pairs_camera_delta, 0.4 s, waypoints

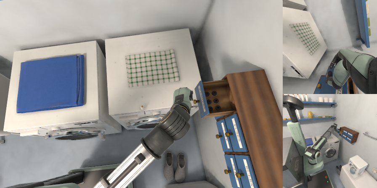R 194 32 727, 59 19 79, -11 -94 31, 2, tips 17 34 106, 18 57 108, 6 44 74, -10 40 66. Camera 1034, -6 -31 -95

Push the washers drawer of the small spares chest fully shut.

position x=+43 y=+3 z=+25 rotation rx=+0.9 ry=+6.3 rz=-2.1 grip=-1 thumb thumb_x=+0 thumb_y=+3 thumb_z=+0 index index_x=+0 index_y=-1 index_z=+1 middle middle_x=+0 middle_y=-1 middle_z=+0 ring ring_x=+0 ring_y=+0 ring_z=-1
